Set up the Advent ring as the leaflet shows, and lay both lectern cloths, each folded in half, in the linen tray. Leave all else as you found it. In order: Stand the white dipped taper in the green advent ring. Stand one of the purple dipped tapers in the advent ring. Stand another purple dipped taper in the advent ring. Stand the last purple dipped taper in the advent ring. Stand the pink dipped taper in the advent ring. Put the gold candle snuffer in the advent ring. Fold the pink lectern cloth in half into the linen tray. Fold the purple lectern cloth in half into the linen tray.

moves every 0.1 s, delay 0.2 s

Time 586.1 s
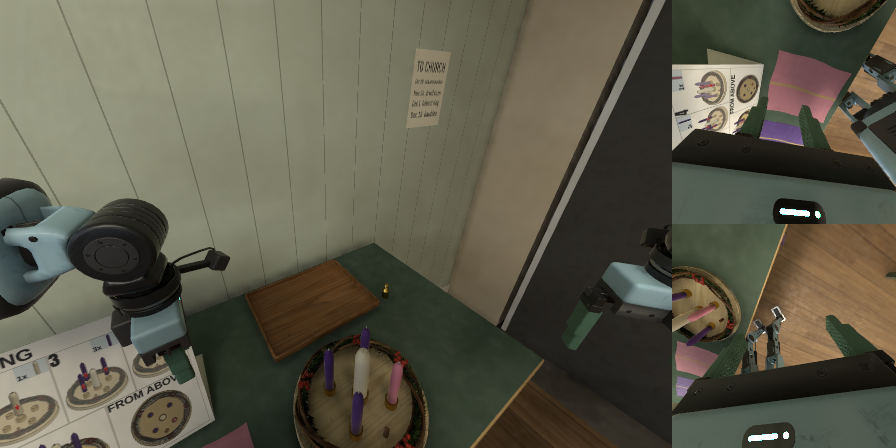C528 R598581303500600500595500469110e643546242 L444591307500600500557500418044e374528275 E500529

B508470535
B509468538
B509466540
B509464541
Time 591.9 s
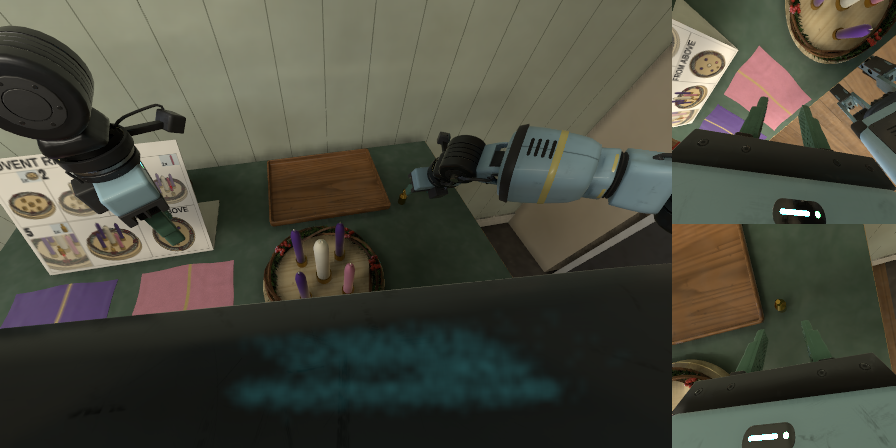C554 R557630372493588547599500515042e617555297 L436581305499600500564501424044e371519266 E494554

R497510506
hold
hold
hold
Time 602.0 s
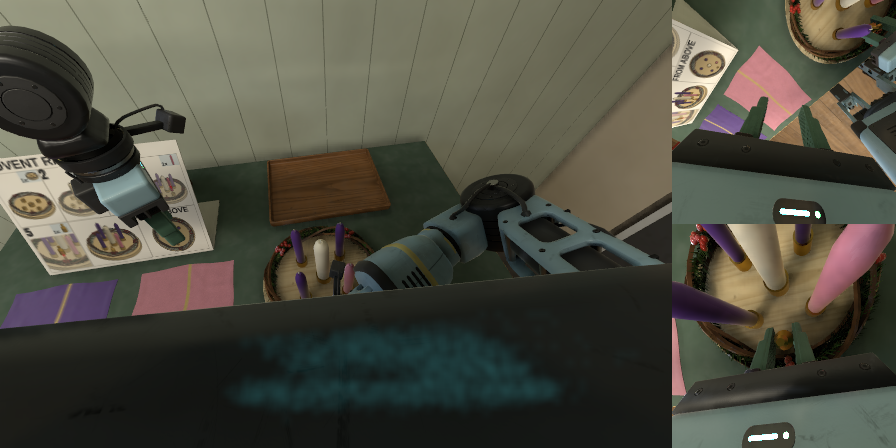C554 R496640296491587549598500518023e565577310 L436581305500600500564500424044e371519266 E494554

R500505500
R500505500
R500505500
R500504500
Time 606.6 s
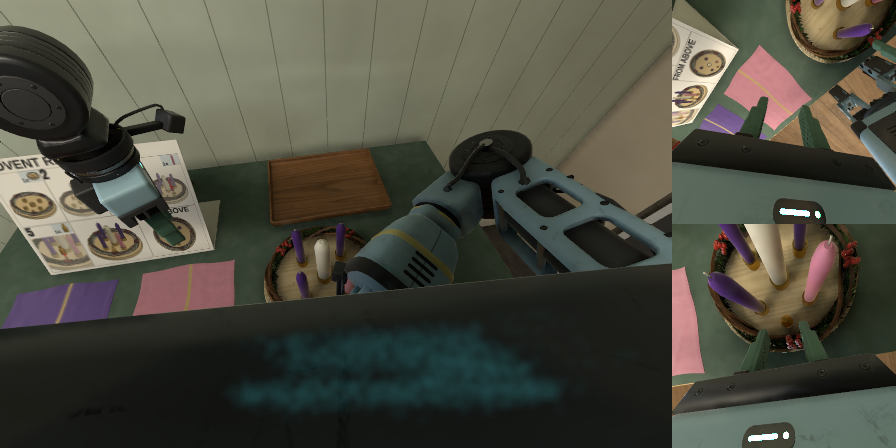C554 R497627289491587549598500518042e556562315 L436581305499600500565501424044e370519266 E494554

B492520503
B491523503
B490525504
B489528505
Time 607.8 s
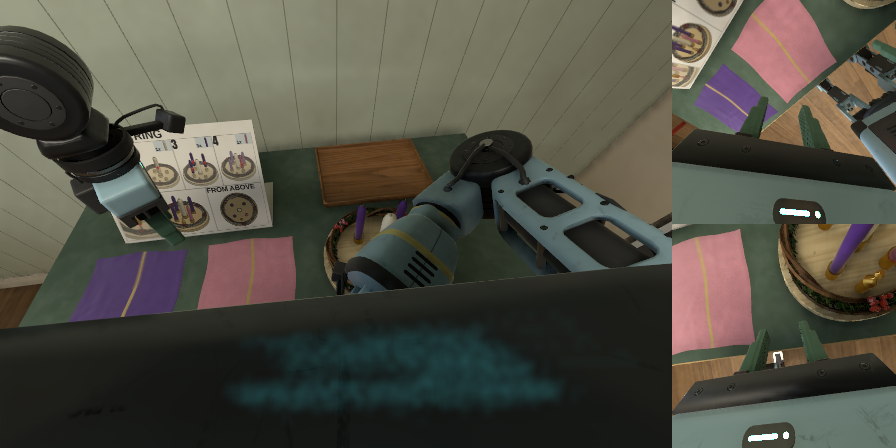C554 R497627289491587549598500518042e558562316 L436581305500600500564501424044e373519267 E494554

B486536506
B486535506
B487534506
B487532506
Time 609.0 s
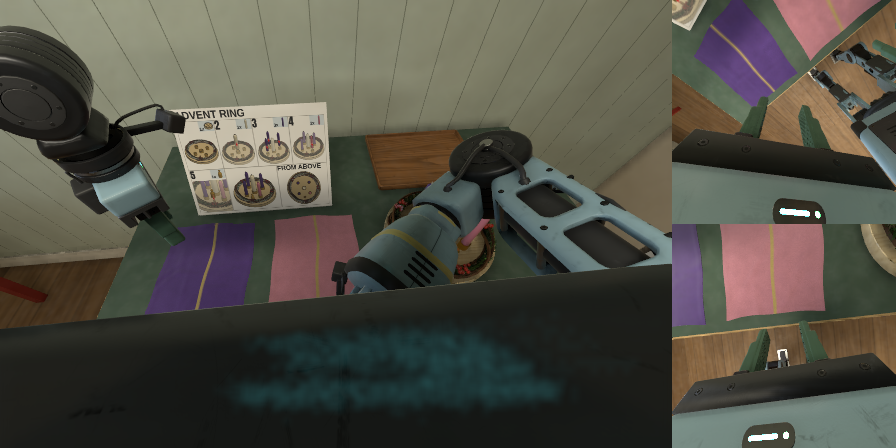C554 R497627289491587549598500518042e557562315 L436581305500600500564500424044e372519266 E494554

hold
hold
hold
hold
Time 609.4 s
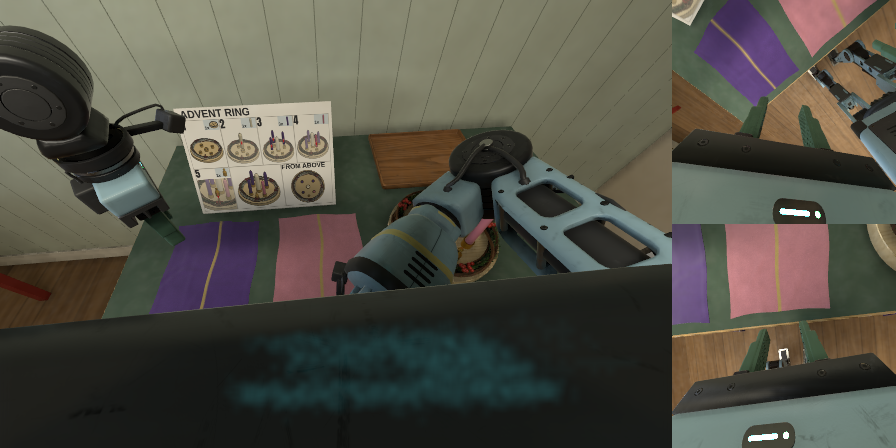C554 R497627289491587549598500518042e556562315 L436581305500600500564500424044e371519266 E494554

hold
R501499504499504501500 L502503502500501500500
R503498508498508502500 L505506504500503500500
R505497512497511502500 L508508507500505500500
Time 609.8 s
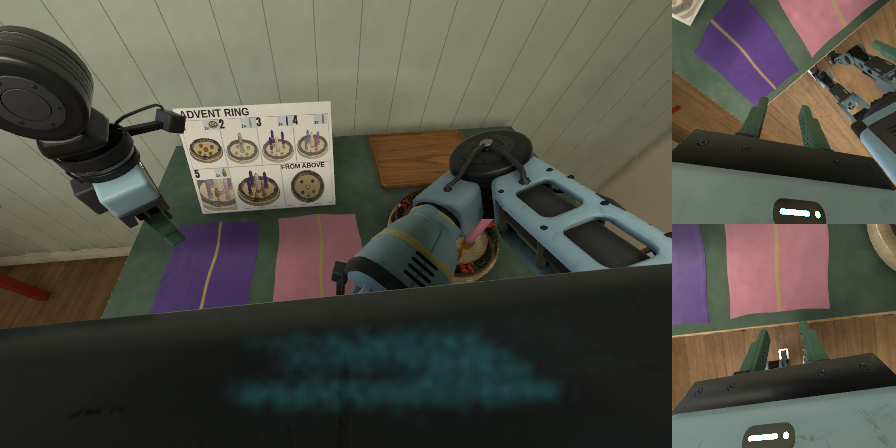C554 R497627289491587549598500517042e556562315 L436581306500600500564501423044e371519266 E494554

R505496516496514503500 L510510509500506500500
R505496517495516504500 L511512509500506500500
R505497517495517504504 L511512510500506500500
R505496516495517503500 L511512510500506500500
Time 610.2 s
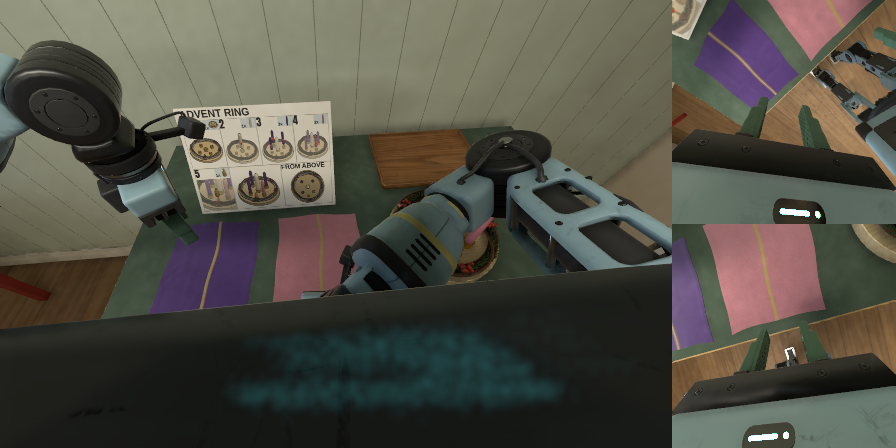C554 R499625295497589546600505498042e561562315 L440585309499600500558500419044e373519270 E494554

R505496516495516503497 L511512510500506500500
R505496516496516504500 L511512509501507500500
R505496516496516504500 L511511510501507500500
R505496516496516503500 L511511509500506500500
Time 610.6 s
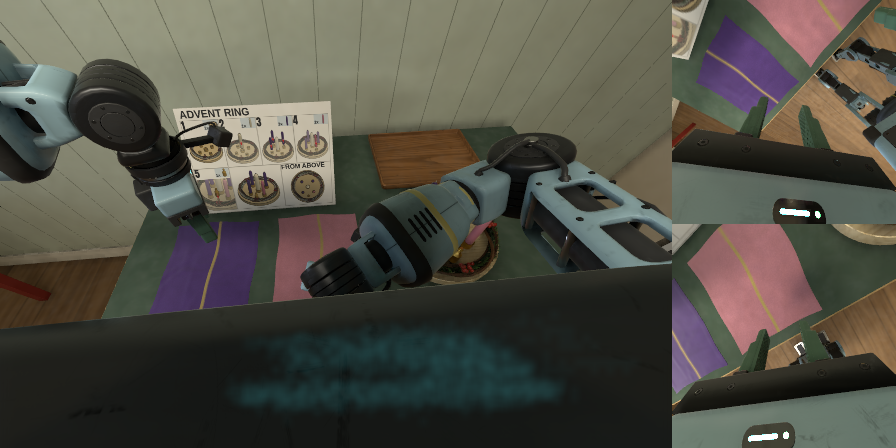C554 R502623302503592539596509472043e568563315 L445591313499600500550500414044e378521277 E494554

R505497517495517503500 L510511509500506500500
R505497517495517504500 L510512510500506499500
R504496517496516504504 L510512510500506499500e511503511
R504495516496516503500 L510511509500506500500
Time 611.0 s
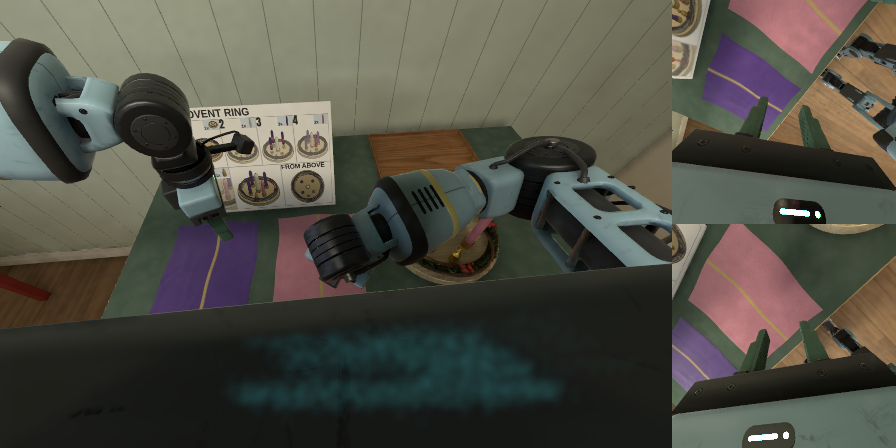C554 R504622310507595531585511448043e574563314 L450596317499600500541501409044e382523282 E494554

R504495516495516503500 L511511509501506500504
R504496516495516504497 L511512509501507500500
R504496515496516504500 L511512509500507500500
R504495515496516504500 L511512509500506500497
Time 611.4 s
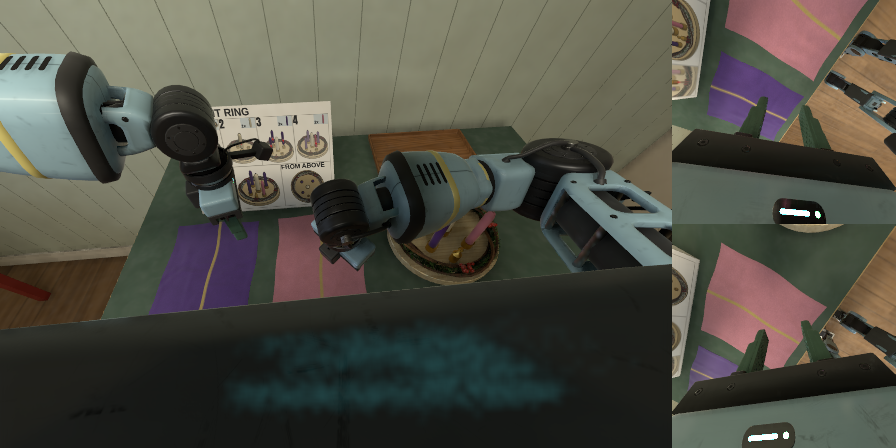C554 R506620317508597522569511428047e578563314 L454601321500600501533501405048e387525287 E494554

R504495516496516503500 L511512510500506500500
R505496516495516503500 L510512510500506500500
R504496516495517504500 L510511510501506500500
R504496517496517504504 L511511510501506500500
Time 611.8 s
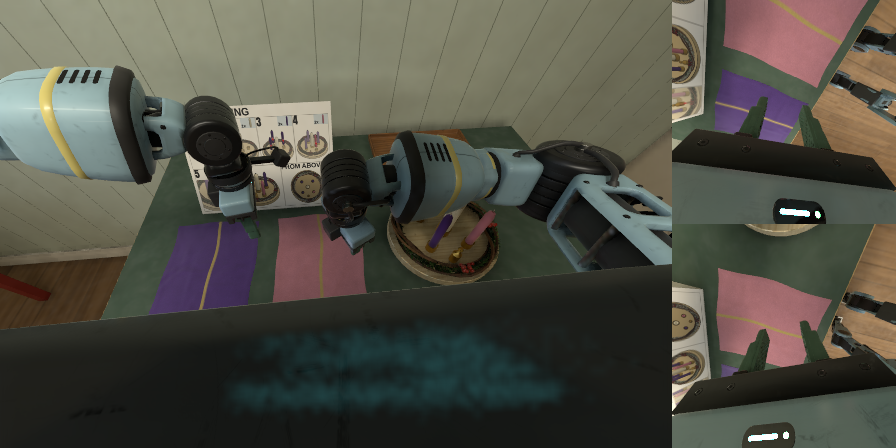C554 R508618324507599514548508413044e581564313 L459606325500600500523500403045e393529291 E494554

R504496517496516503500 L512512510500506500500
R504496516495516503500 L511512510500507500504
R504497516496515504500 L510511509500506500500
R503497513497513503500 L508508507500505500497
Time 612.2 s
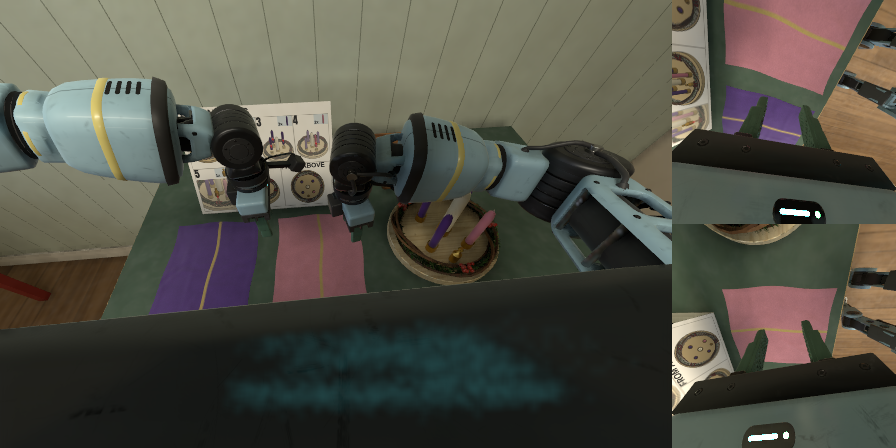C554 R510616331504600505524504403048e583564312 L464612330500600500513501401046e399532295 E494554

R502498509497509502500 L506506505501504500500
R500498504499504501500 L503503503
R500500501500501500503
hold
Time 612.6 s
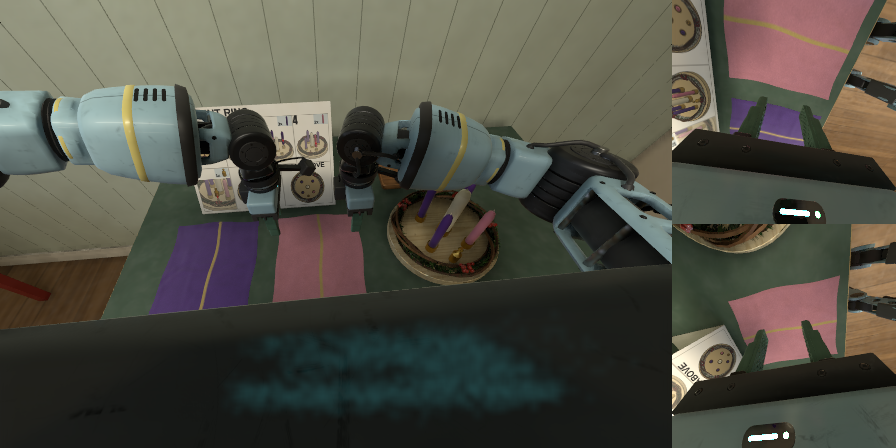C554 R512615336500600499507499400048e585564312 L468615333500600501506501400046e403535298 E494554

R500500500500500500495
hold
hold
R500501500 L500501500
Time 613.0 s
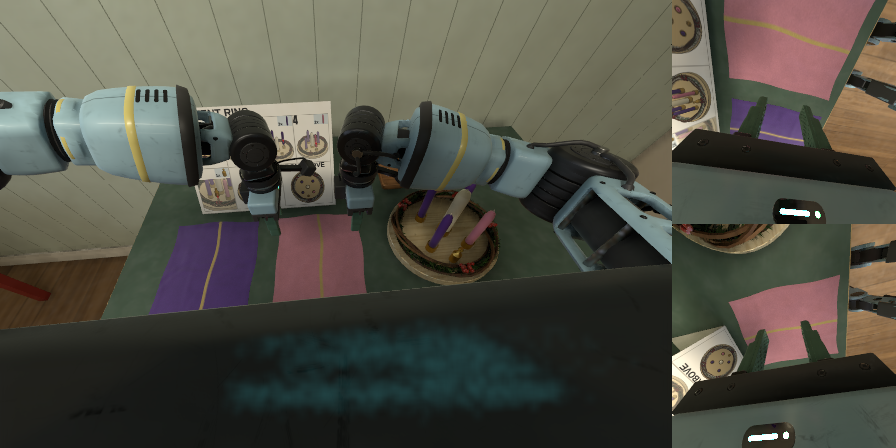C554 R512615336500600500506500400046e585564312 L468615333500600501506501400046e403535298 E494554

R500508499499500500500e500508502 L500509499498500500500e496518503
R500518498498500500500e501520506 L500519498e490541507
R500527498e502531510 L500527498498500499500e486556509
R500526501500500500500e502532511 L500527500e488558508
R500523501e502530510 L500523501e491551506
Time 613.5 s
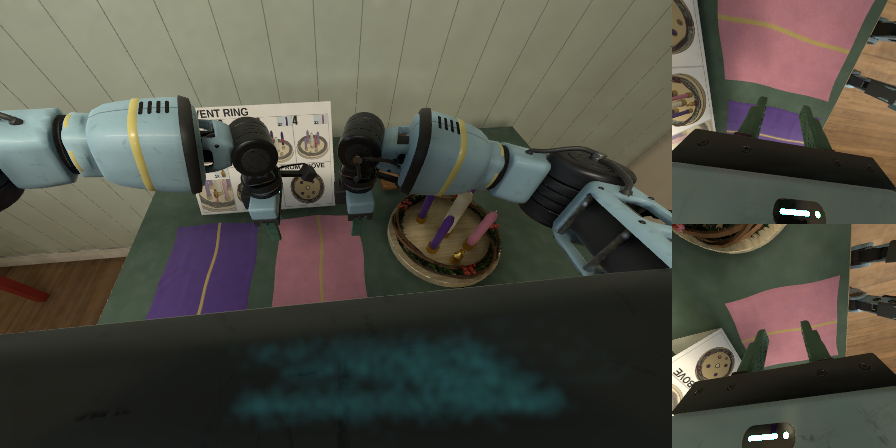C554 R512618333500600497506497400046e585566310 L468618329500600499506499400046e402542297 E494554

R500518500e501527509 L500518500e494542506
R500516500e501526509 L500517500501500501500e495539505
R500516501e501525508 L500516501e497539505
R500517502501500500500e500525507 L500517501501500500500e498540503
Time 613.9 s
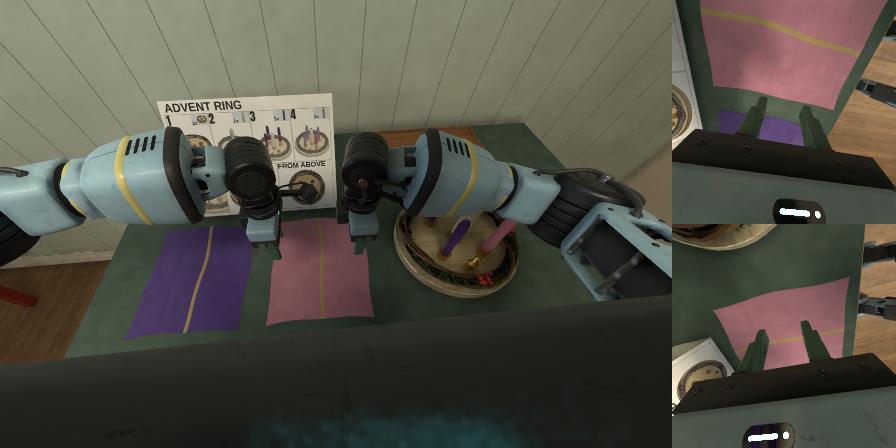C554 R513618322500600497506497400046e587569304 L469618319501600498506498400046e398554289 E494554

R500515502e500524506 L500515501e498540502
R500510501501500500500e500521507 L500510501501500500500e500537503
R500503501501500500500e499513506 L500503502e501527502
R500498501501500500500 L500499501501500501500e502513500
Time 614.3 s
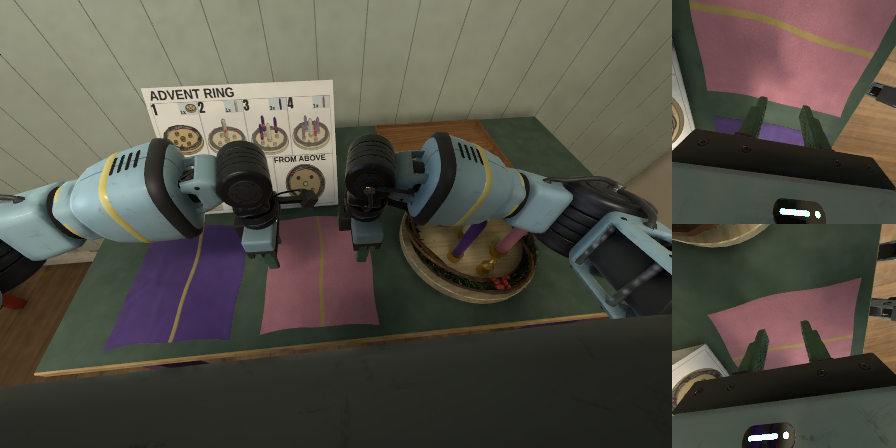C554 R514614316500600498506498400046e588570300 L469614312500600500506500400046e398561284 E494554

hold
L500502499500500500500
L500502500
hold
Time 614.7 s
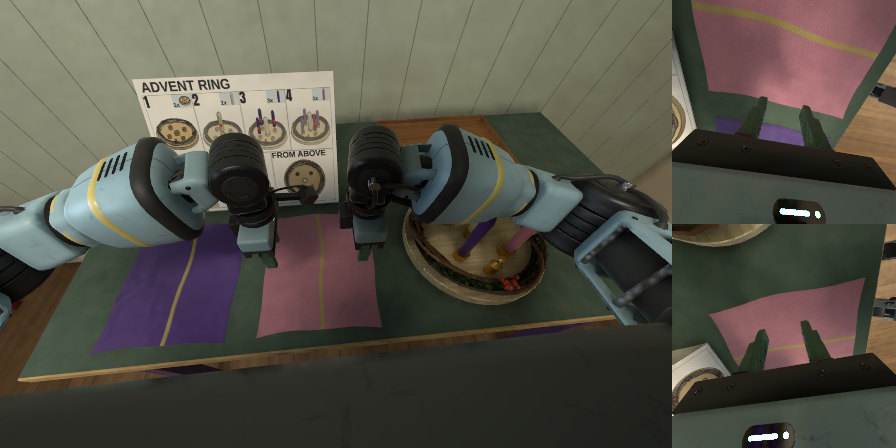C554 R514610315500600500506500400046e588568300 L470610311500600501507501400046e398564283 E494554

Re501490503
Re503476507
R500500500e504469508
Re502468507
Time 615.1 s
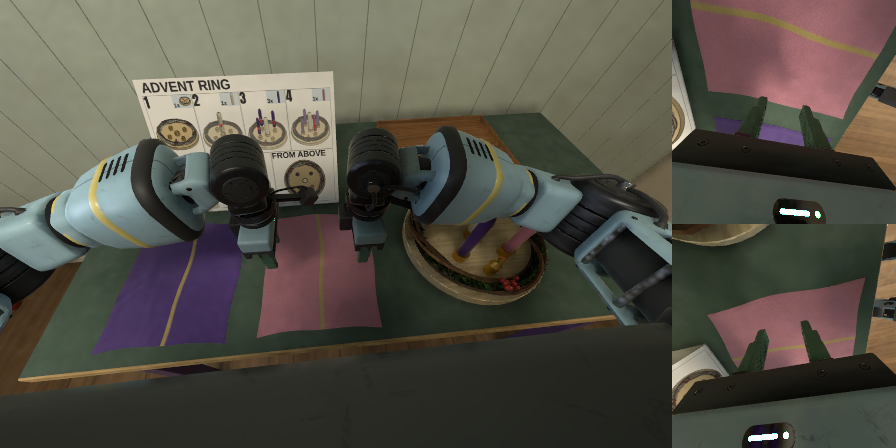C554 R514610315500600500506500400046e589567300 L470611311500600501507501400046e398564283 E494554

Re501468506
Re499467505
Re497467504
Re495467503
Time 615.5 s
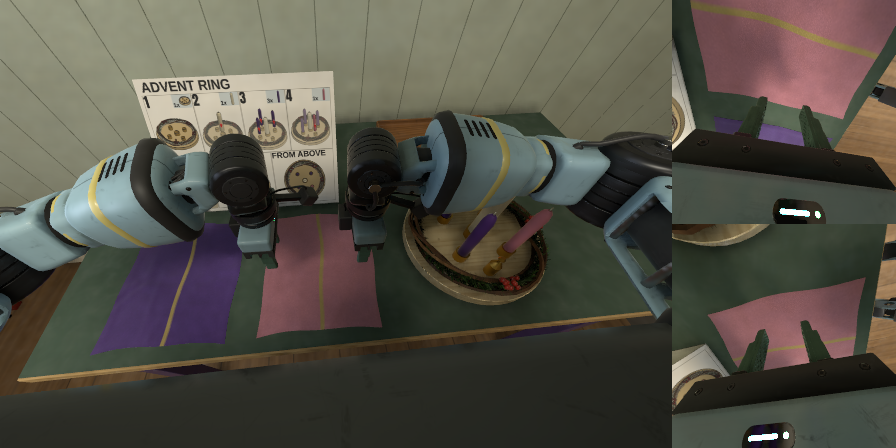C554 R514610315500600500506500400046e590552303 L470610311500600501507501400046e398564282 E494554

Re494468502
Re491468501
Re491468499
Re491474499
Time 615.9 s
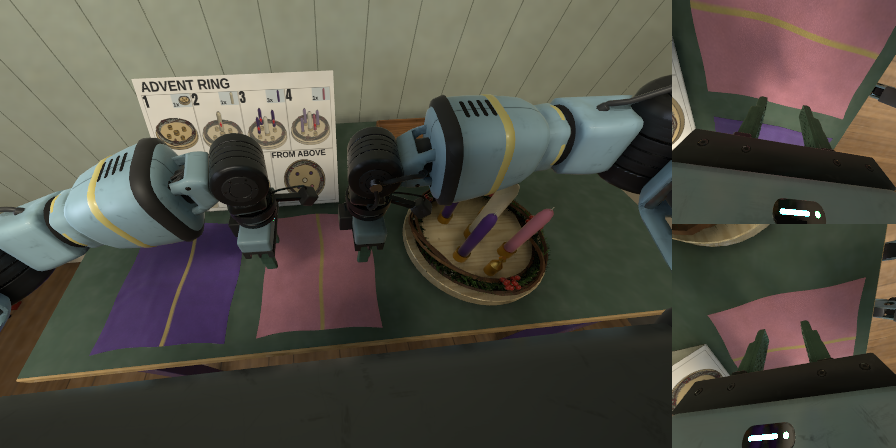C554 R514610314500600500506500400046e588537305 L470610311500600501507501400046e398564282 E494554

hold
hold
hold
hold
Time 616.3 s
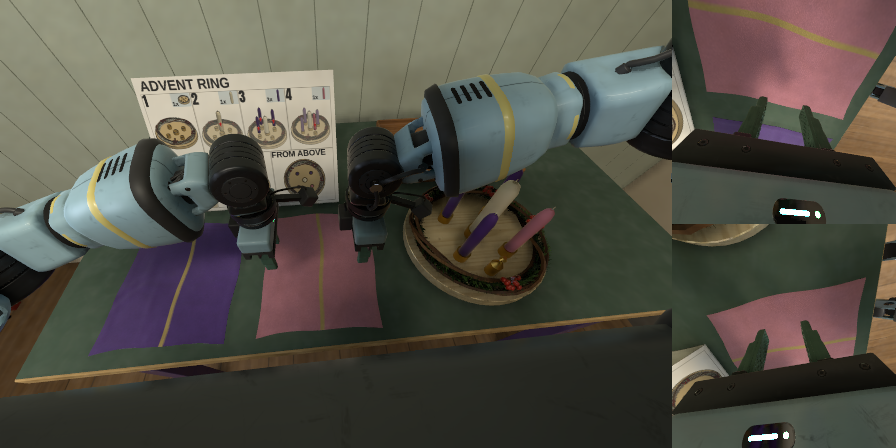C554 R514610314500600499506499400046e585527304 L470610310500600501506501400046e398564282 E494554

hold
Le499494501
Le497482504
Le496472505
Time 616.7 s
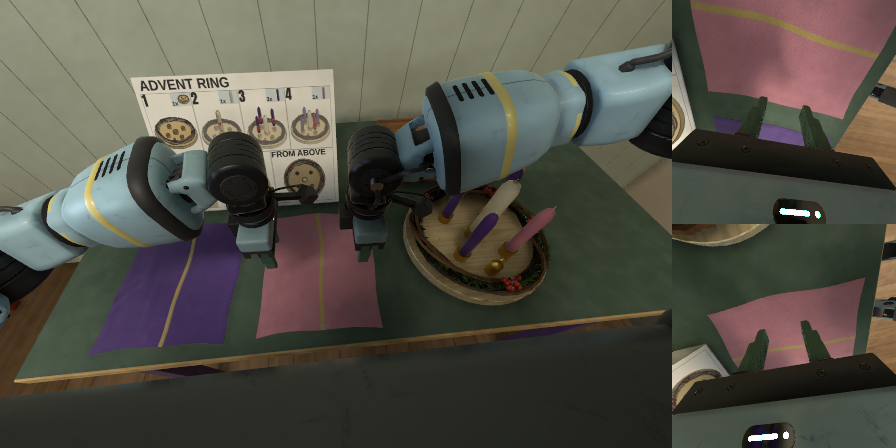C554 R514609314500600500506500400046e585526304 L470609310500600501507501400046e398564282 E494554

L500500500e497468505
Le499468505
Le500469504
Le502468503
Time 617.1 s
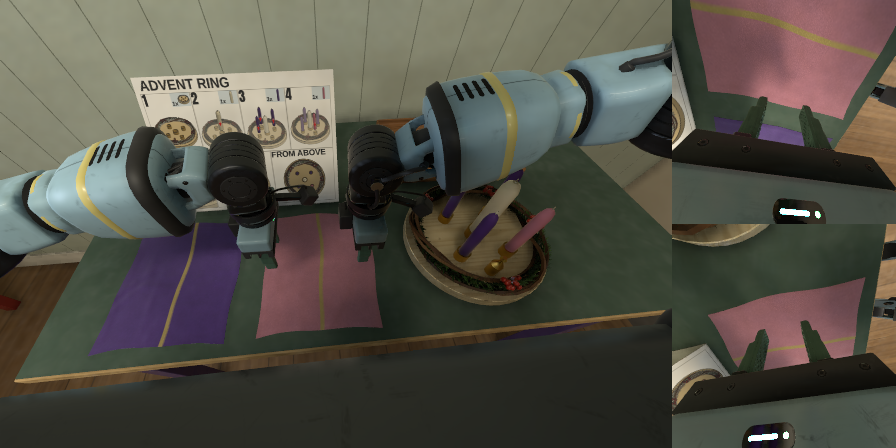C554 R514609314500600500506500400046e585526304 L470610310500600501506501400046e397553284 E494554

Le504467503
Le506468503
Le508469502
Le510469501
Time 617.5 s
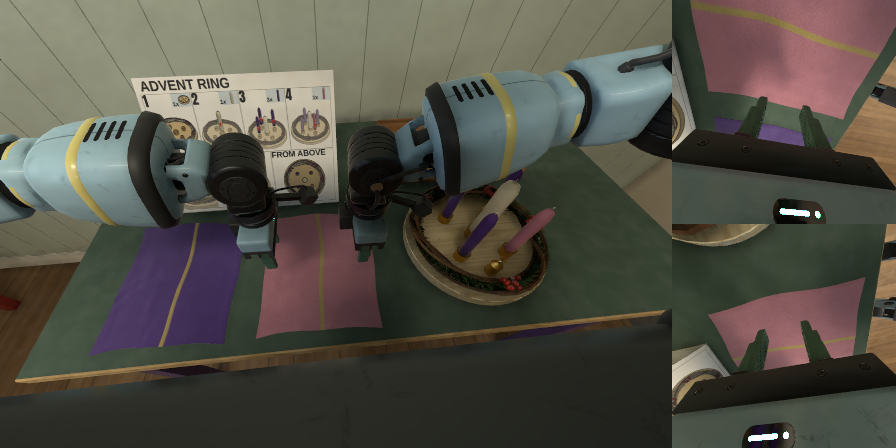C554 R514609314500600500506500400046e585526304 L470610311500600501507501400046e398539286 E494554

Le509476501
hold
hold
hold
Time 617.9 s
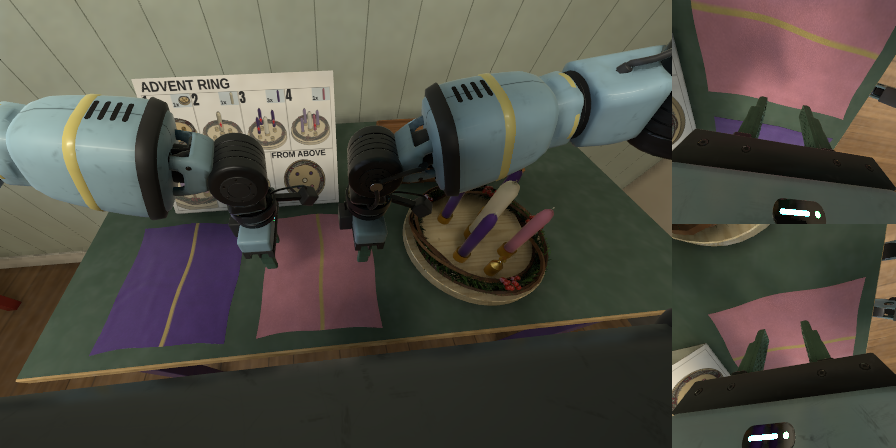C554 R514609314500600500506500400046e585526304 L470609311500600501507501400046e402526287 E494554

hold
R500502500e497496499 L500501500e502497500
R500504500e497498500 L500504500e502498500
R500508501 L500509501
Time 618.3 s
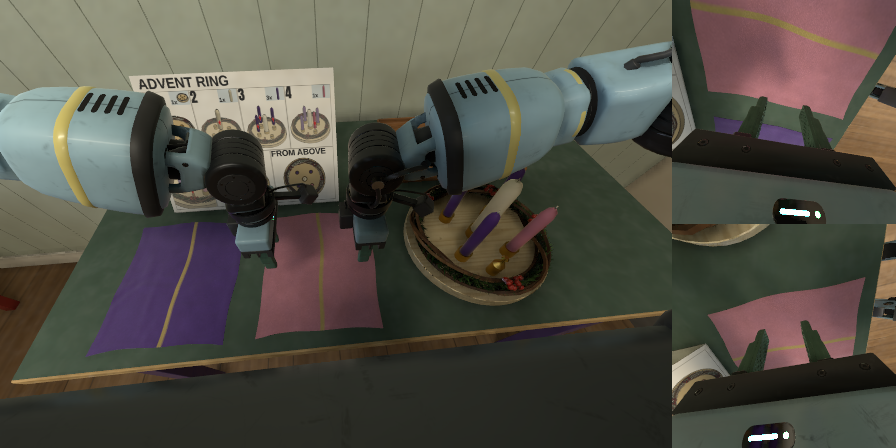C554 R514608314500600500506500400046e585526304 L470609310500600501507501400046e402525286 E494554

R502516499 L500517500
R500514501 L500514503
R501518500 L499518501
R501518501 L500518501
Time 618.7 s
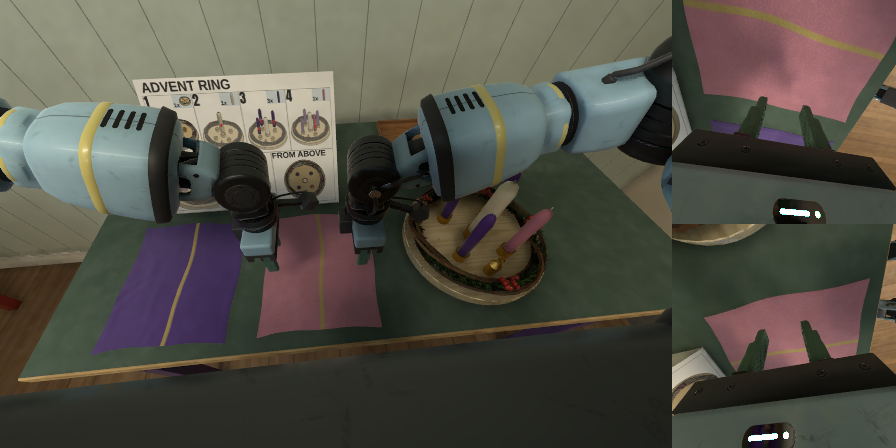C554 R514614315500600500506499400046e584529305 L470614311500600501507501400046e403528288 E494554

R501518501 L500518501
R501517500 L500517500
R500513500 L500513500
R500509500 L500509500e504503502
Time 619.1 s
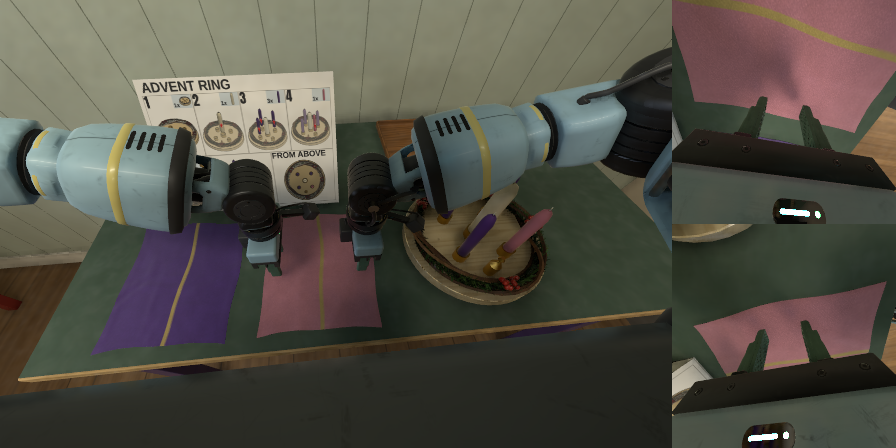C554 R514622315500600499506499400046e583534306 L469623312500600501507501400046e404533289 E494554

R500505500 L500505500
hold
L500500500
hold
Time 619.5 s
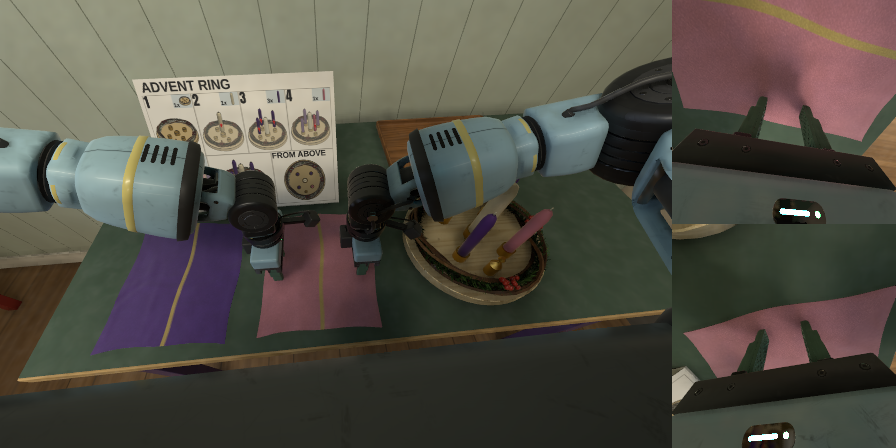C554 R515626315500600499506499400046e583537306 L469627312500600501507501400046e405535289 E494554

hold
R500501500 L500501500
R500503500 L500502500
R500503500 L500503500
R500503500 L500503500
R500503500 L500503500
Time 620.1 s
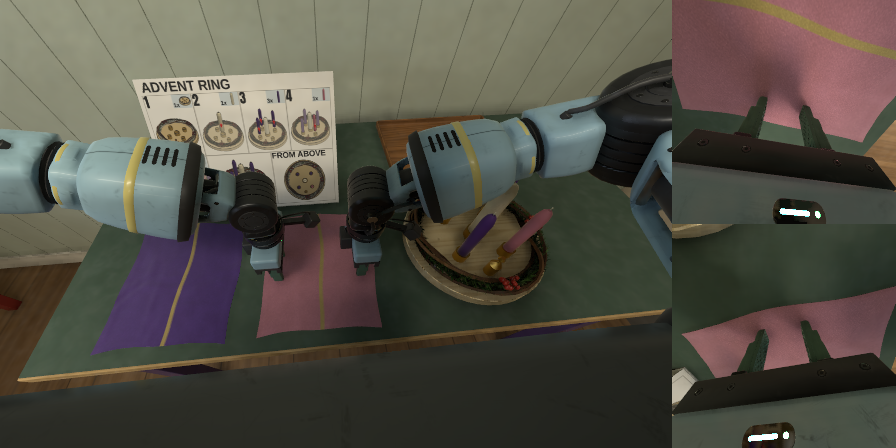C554 R514627315500600500506500400046e582537306 L469627312500600501507501400046e405536290 E494554

R500503500 L500504500
R500504500
hold
R500503500 L500503500
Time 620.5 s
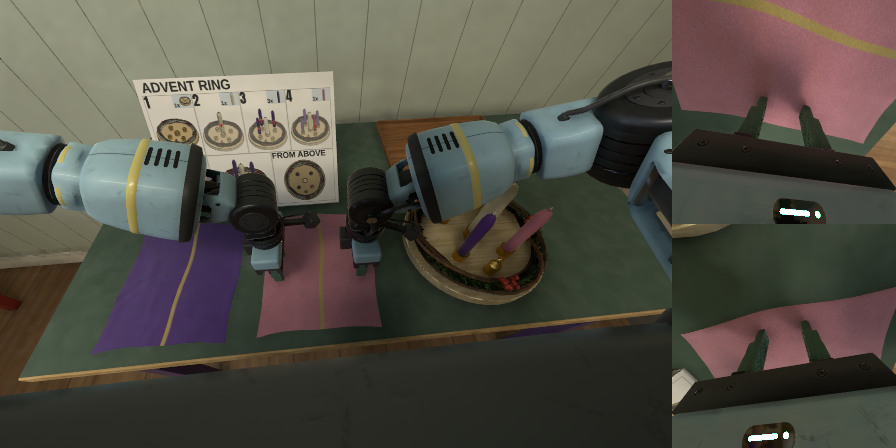C554 R514627315500600500506500400046e582538307 L469628312500600501507501400046e405536290 E494554

hold
hold
R500503500500500500493 L500503500500500500493
hold
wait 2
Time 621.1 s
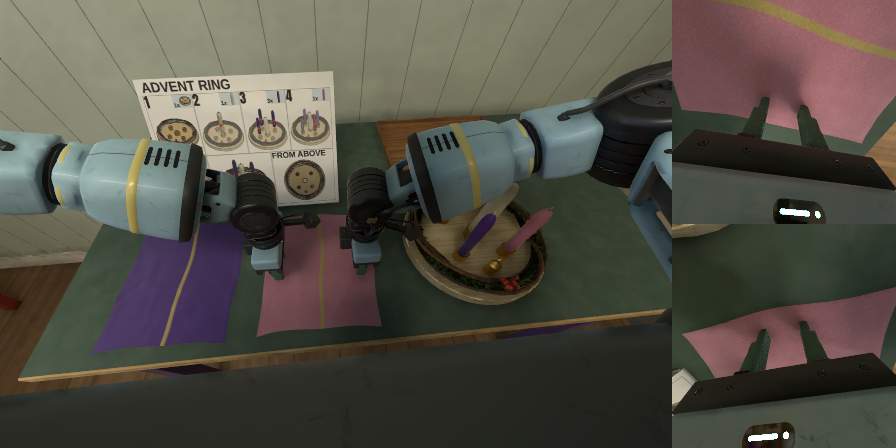C554 R514627315500600500506500400040e582538306 L470628312500600501506501400040e405536290 E494554

R501502500500500500494 L500503501500500500494
hold
R500503501
hold
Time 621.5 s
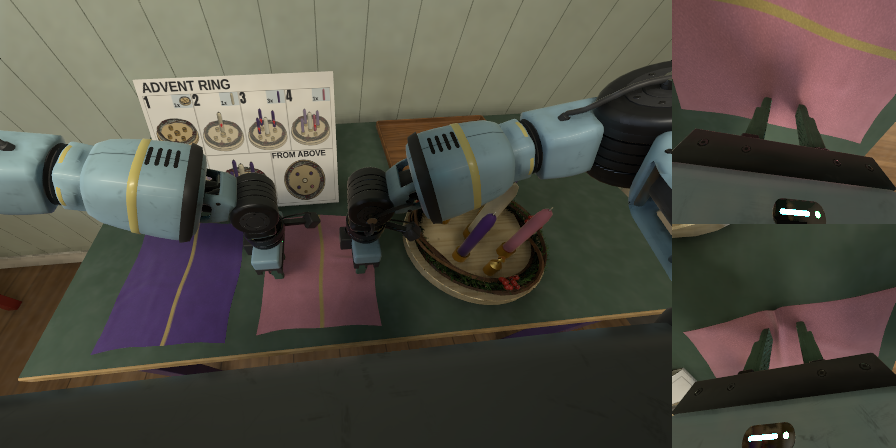C554 R514627315500600500506500400035e582538306 L470628312500600501506501400035e405536290 E494554

R501503501500500500495 L500502500500500500495
L500503500
R501503500
hold
R501503500500500499493 L500503501500500500494
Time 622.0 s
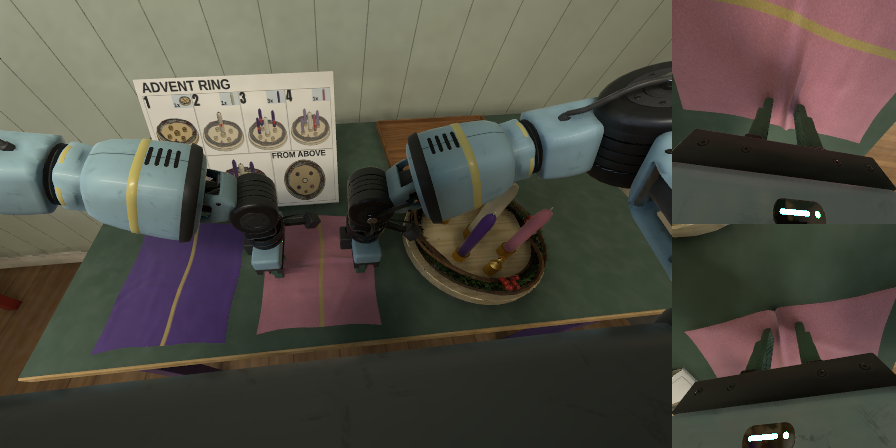C554 R514627315500600500506500400031e582538306 L470628312500600501506501400030e405536290 E494554

hold
R500503501500500500500
hold
R501503501500500500495 L500503500500500500494
hold
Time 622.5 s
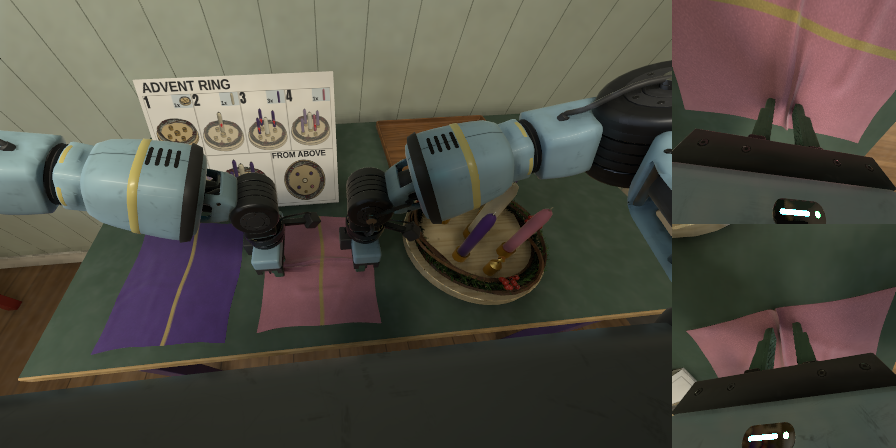C554 R514627315501600500507500400025e582538307 L470628312500600501506501400025e405536290 E494554

hold
hold
R501503500500500500493 L499503501500500500494
hold
hold
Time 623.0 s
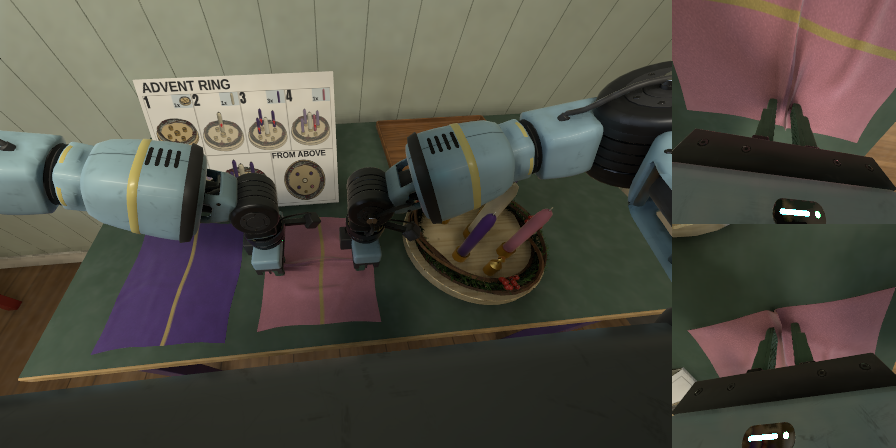C554 R514627315500600500507500400021e582538306 L470628312500600501506501400020e405536290 E494554

hold
R500503501500500500496 L499504500500500500495
hold
L499503500
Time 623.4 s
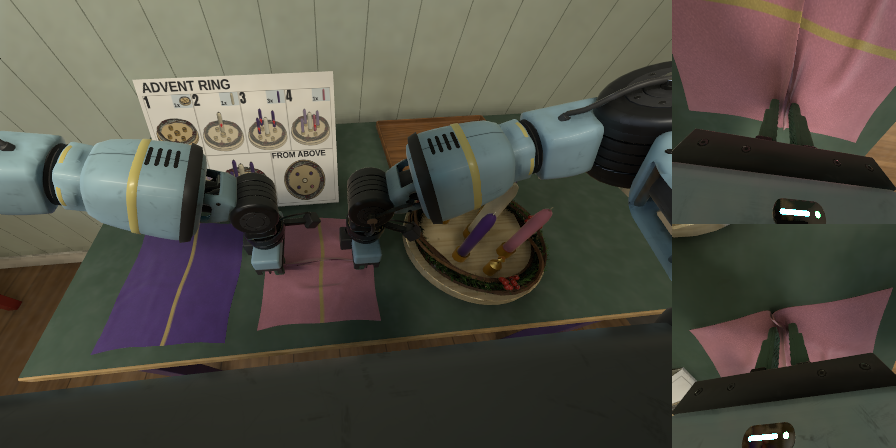C554 R514627315500600500507500400012e582538306 L470628312500600501506501400011e405536290 E494554

hold
R501503501500500499496 L499503501499500501496
hold
L500504500500499500503
hold
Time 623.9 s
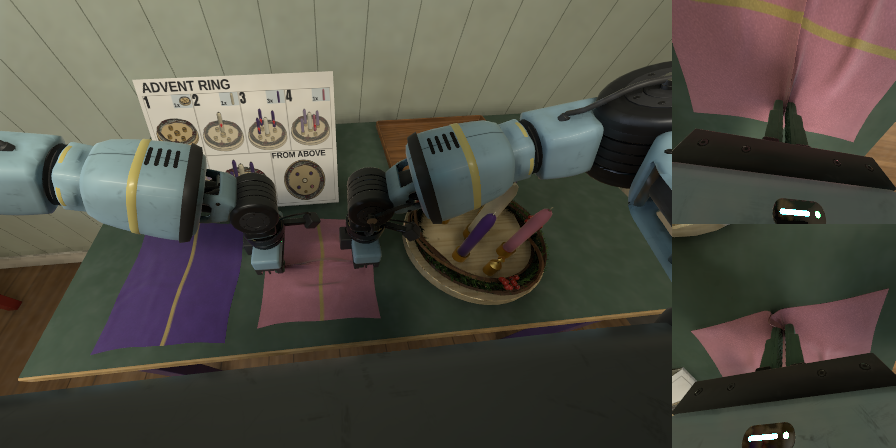C554 R514627315500600500507500400006e582538306 L470628312500600500506501400005e405536290 E494554

R500503500500500500495 L499503500500500500495
hold
hold
hold
